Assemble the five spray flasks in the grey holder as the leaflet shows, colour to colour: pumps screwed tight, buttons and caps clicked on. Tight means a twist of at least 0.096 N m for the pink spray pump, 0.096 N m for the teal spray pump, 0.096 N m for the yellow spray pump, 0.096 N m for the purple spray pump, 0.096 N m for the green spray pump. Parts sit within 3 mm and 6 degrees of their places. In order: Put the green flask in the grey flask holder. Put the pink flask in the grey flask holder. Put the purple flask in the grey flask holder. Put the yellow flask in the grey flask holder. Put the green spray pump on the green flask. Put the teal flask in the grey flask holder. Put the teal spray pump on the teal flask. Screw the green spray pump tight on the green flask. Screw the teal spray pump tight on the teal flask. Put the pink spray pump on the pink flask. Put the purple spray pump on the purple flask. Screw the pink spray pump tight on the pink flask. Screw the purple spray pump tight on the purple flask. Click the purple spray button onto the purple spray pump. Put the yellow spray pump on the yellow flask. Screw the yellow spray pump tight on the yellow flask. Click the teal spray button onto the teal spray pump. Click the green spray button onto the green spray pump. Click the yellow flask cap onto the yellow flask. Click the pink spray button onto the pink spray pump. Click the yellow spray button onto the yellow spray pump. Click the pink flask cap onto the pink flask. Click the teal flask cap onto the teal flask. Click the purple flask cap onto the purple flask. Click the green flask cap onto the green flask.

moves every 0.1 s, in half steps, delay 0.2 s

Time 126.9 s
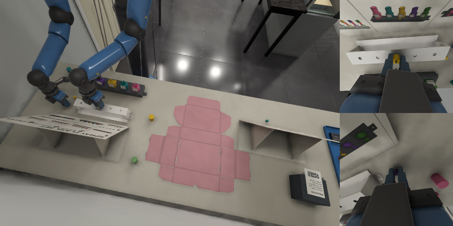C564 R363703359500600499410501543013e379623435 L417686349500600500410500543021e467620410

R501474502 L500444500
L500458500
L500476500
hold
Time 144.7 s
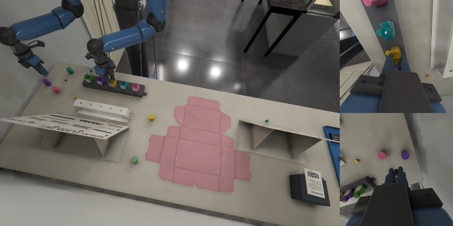C564 R335682395500600499410501543013e384626458 L425688391500600500431500427021e490626437

L500500500500618500500
L500500500499618498500
L500500500499618498500
L500500500500618500500
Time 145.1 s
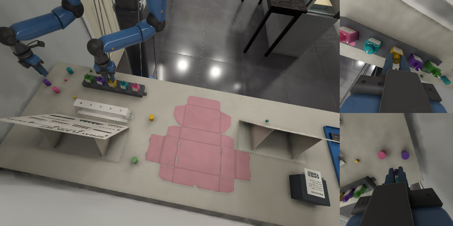C564 R335682395500600499410501543013e384626458 L425688391500600500402500519021e490626437

L500500500500618500500
L500500500500618500500
L500500500500618500500
L500500500500618500500
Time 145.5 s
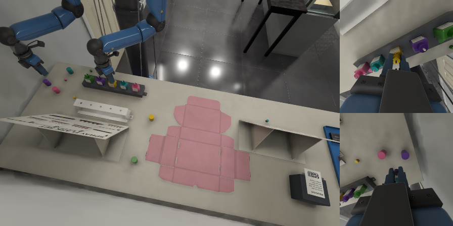C564 R335682395500600499410501543013e384626458 L425688391500600500454500589021e490626437

L500500500498618501500
L500500500498618501500
L499500498500618500500
L499500498500618500500
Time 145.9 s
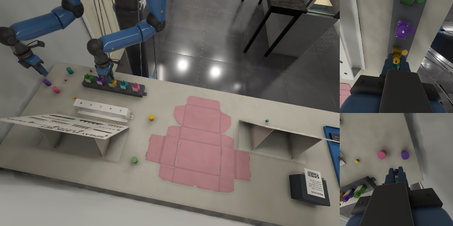C564 R335682395500600499410501543013e384626458 L425688391500600500530500595021e490626437

L500500500500618500500
L500500500498618501500
L500500500500616500500
L500500500500600500500
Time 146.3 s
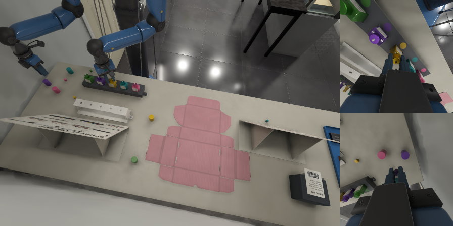C564 R335682395500600499410501543013e384626458 L425688391500600500597500526021e490626437

L500500500501578502500
L500500500501546502500
L500500500500516500500
hold
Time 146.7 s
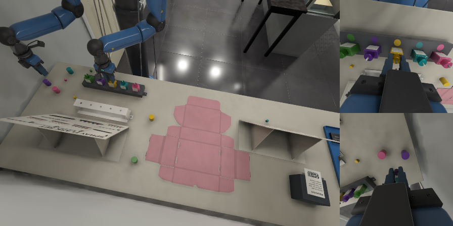C564 R335682395500600499410501543013e384626458 L425688391500600500595500468021e490626437

hold
L500500500500500500515
L500500500500500500510
hold
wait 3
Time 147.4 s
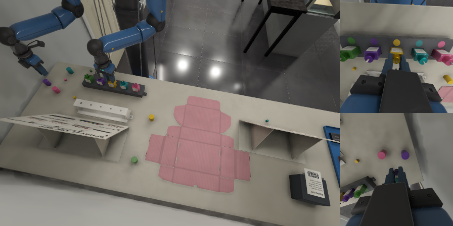C564 R335682395500600499410501543013e384626458 L425688391500600500594500467021e490626437

L500500500500482500500
L500500500500452500500
L500498500500422500500
L500498500500398500500
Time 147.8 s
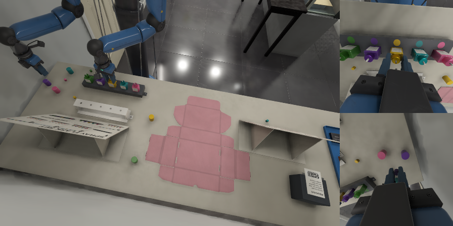C564 R335682395500600499410501543013e384626458 L425688391500600500597500477031e490626437

L500500500500386500500
L501500502500382500500
L501500502500382500500
L500500500500382500500
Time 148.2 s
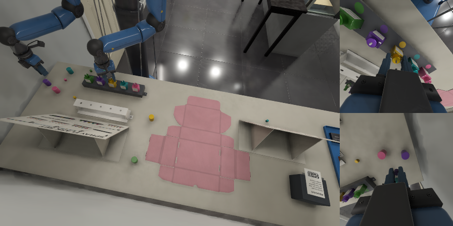C564 R335682395500600499410501543013e384626458 L425688390500600500591500542031e490626437

L500500500500382500500
L500498500500382500500
L500498500500382500500
L500500500500382500500
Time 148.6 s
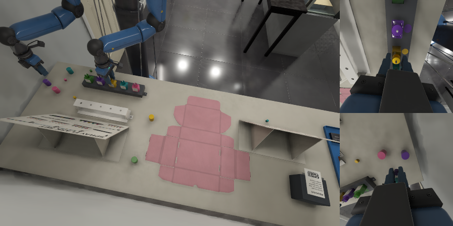C564 R335682395500600499410501543013e384626458 L425688391500600500513500599031e490626437

L500500500500382500500
L500500500500382500500
L500500500500382500500
L500500500500384500500
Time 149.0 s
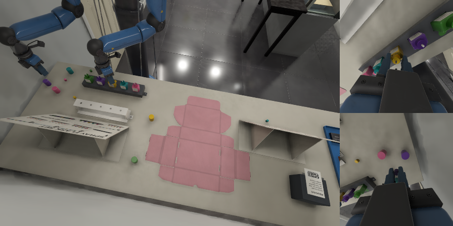C564 R335682395500600499410501543013e384626458 L425688391500600500439500579031e490626437

L500500500500384500500
L500498500500382500500
L500498500500382500500
L500500500501382502500
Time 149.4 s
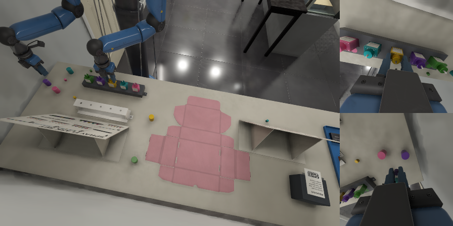C564 R335682395500600499410501543013e384626458 L425688391501600500400501491031e489626437

L501500502501382502500
L501500502500382500500
L500500500500392500500
L500500500500408500500
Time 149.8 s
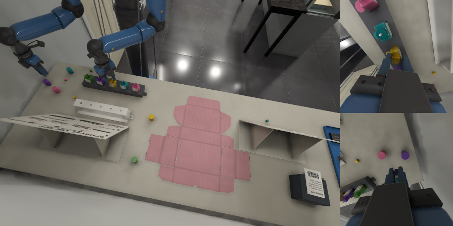C564 R335682395500600499410501543013e384626458 L425688391500600501445500417031e490626437

L500500500500436500481
L500498500500472500500
hold
hold
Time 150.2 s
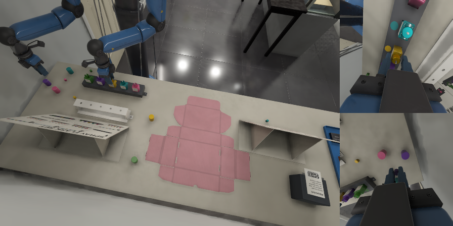C564 R335682395500600499410501543013e384626458 L425688391500600500501500400031e490626437

hold
L500500500
L500500500500518500500
L500500500500548500500
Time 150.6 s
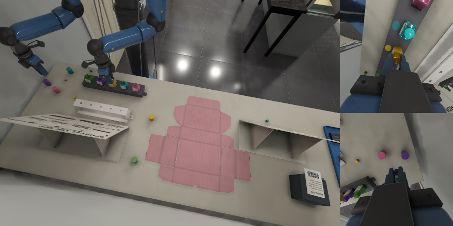C564 R335682395500600499410501543013e384626458 L425688391500600500501500400021e490626437

L500500500500578500500
L500500500500602500500
L500500500500614500500
L500500500500616500500
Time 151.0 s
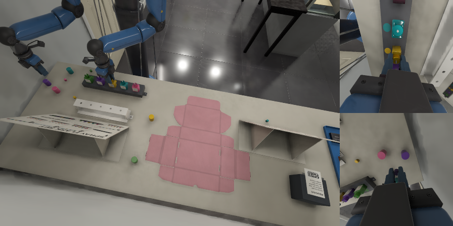C564 R335682395500600499410501543013e384626458 L425688391500600500459500409021e490626437

L500500500500618500500
L500500500500618500500
L500500500500618500500
L500500500500618500500
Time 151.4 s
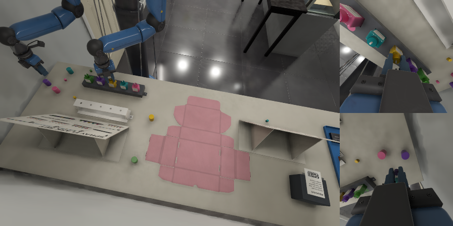C564 R335682395500600499410501543013e384626458 L425688391500600500401500486021e490626437

L500500500500618500500
L500500500500618500500
L500500500498618501500
L500500500498618501500
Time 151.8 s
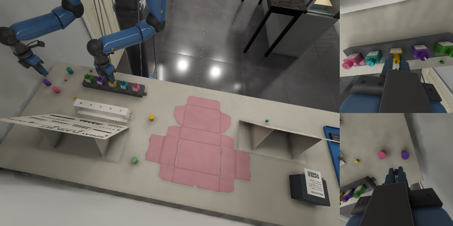C564 R335682395500600499410501543013e384626458 L425688391500600500427500568021e490626437

L500500500500618500500
L500500500500618500500
L500500500500618500500
L500500500500618500500
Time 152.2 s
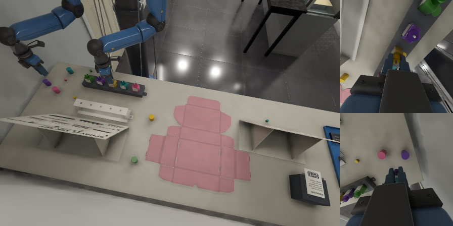C564 R335682395500600499410501543013e384626458 L425688391500600500508500600021e490626437

L500500500500618500500
L500500500500620500500
L500500500498620501500
L500500500498618501500
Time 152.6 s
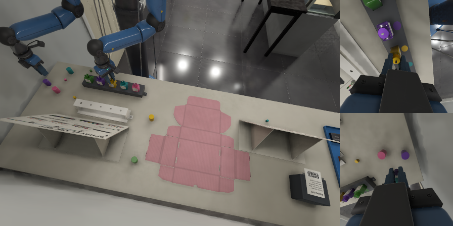C564 R335682395500600499410501543013e384626458 L425688391500600500583500556022e490626437

L500500500500608500500
L500500500500594500500
L500500500500566500500
L500500500500530500500
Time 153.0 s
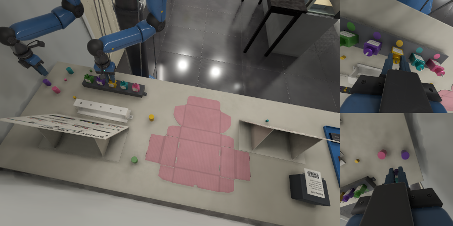C564 R335682395500600499410501543013e384626458 L425688391500600500598500480022e490626437

L500500500500508500516
hold
hold
hold
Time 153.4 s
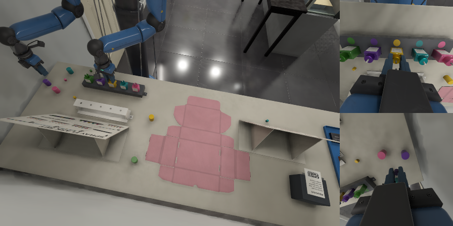C564 R335682395500600499410501543013e384626458 L425688391500600500594500467022e490626437

hold
hold
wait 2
L500478500
L502452499500498500500
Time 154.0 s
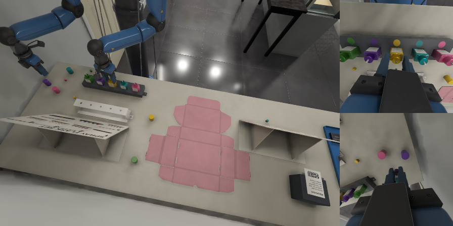C564 R335682395500600499410501543013e384626458 L425688391500600500594500467038e490626437

L512428498500490500500
L528418496500480500503
L555438492500464500500
L579470489502446499500
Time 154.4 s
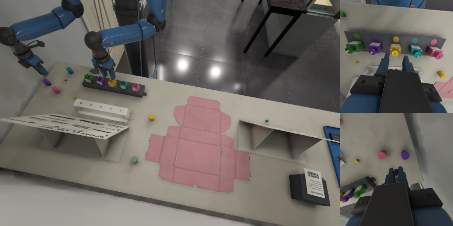C564 R335682395501600499410501543013e384626458 L428674390499600500597501474038e491626438

L603500484502428499495
L619520480500416500500
L626528477499410498500
L629528478499410498505
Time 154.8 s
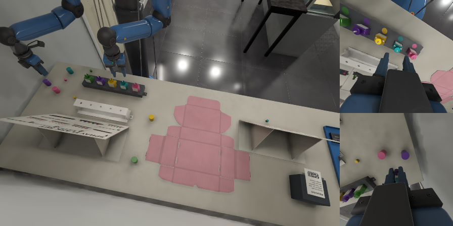C564 R335682395501600499410501543013e384626458 L449672386499600500597501525041e498625448

L627528479499410498500
L627528479499410498500
L627528479500410496500
L629528478500410496500
